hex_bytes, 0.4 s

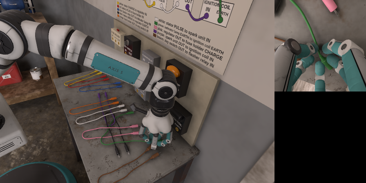R 91 524 408, 0 100 0, 99 0 11, 23, tips 0 -19 146, 18 -6 146, 12 15 147, -12 15 147, -18 -6 147. Base. Camera 553, 3 59 80, 100 -5 0

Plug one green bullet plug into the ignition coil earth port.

7F285877D698838689F3A8008008008008008007E97FD7FD800800800800800800800800800
